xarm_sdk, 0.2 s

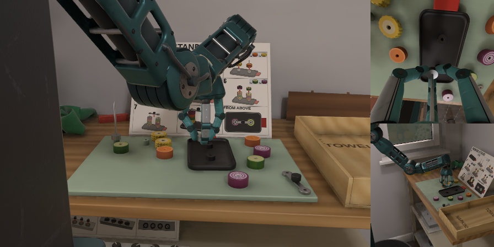R 540 -187 72, 1 0 -100, -42 -91 -1, 19, tips 0 -18 152, 15 9 152, -15 9 152. Camera -232 -166 331, 96 3 -28, 3 -100 0
arm.set_servo_cartesian([539.8, -186.6, 72.3, -179.7, -0.6, -24.6])
arm.set_gripper_position(109)
arm.move_thumb(0.0, -17.7, 151.7)
arm.move_index(15.4, 8.9, 151.8)
arm.move_middle(-15.4, 8.9, 151.8)

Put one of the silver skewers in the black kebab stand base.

arm.set_servo_cartesian([530.9, -200.4, 73.2, -179.9, 0.0, -22.6])
arm.set_gripper_position(25)
arm.move_thumb(0.0, -1.9, 143.9)
arm.move_index(-4.9, -2.7, 139.5)
arm.move_middle(4.9, -2.7, 139.5)
